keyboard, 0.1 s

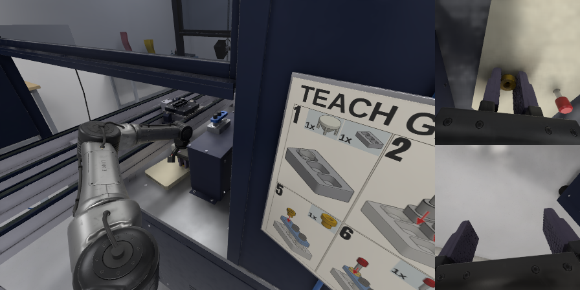R 72 748 -213, 0 100 0, -9 0 100, 94. L -153 564 711, 0 100 0, -86 0 51, 21. Base. Head 85 33. Camera 1377, 0 54 84, 100 0 0

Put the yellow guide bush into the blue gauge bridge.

L> r5 x21
